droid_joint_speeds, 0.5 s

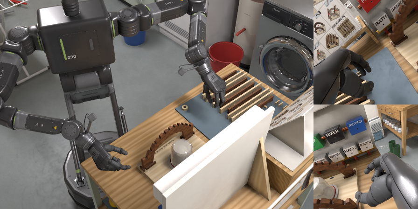R joints 78 27 -93 92 32 -28 120, 556 77 1009, 4 82 -57, 100 -5 0, 30, tips 15 16 124, 15 78 126, 7 44 74, -10 40 66, -21 39 60. L joints 80 103 -91 125 44 -53 64, 369 498 999, 13 8 -99, -90 -40 -15, 20, tips 15 -29 124, 24 -64 125, 6 -64 125, -10 -41 66, -21 -40 59. Torso joints 346. Base. Camera 1331 5 2107, -67 17 -72, 27 96 -2

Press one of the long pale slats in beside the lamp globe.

[0.01, 0.00, 0.00, 0.00, 0.01, 0.00, 0.00, 0.68, 0.000, 0.000, 0.000, 0.000, 0.000, 0.000, 0.000, 0.000, 0.000, 0.000, 0.000, 0.000, 0.000, 0.000, 0.000, -0.22, 0.62, -0.10, -0.08, 0.40, 0.67, -0.64, 0.79, 0.000, 0.000, 0.000, 0.000, 0.000, 0.000, 0.000, 0.000, 0.000, 0.000, 0.000, 0.000, 0.000, 0.000, 0.000, -0.003, 0.000, 0.000, 0.000]
